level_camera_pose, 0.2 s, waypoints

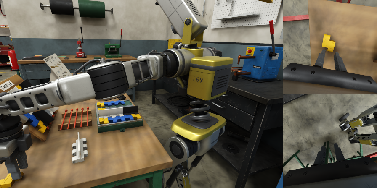R 252 259 1085, 0 100 0, 23 0 -97, 28. L -357 381 361, 0 100 0, -19 0 98, 29. Base. Camera 412, 1 34 94, 100 -2 0
R563565521500600500523500403028 L411595340500600500481500598029 B500500500

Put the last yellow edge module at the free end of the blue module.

L410598340 B500500499
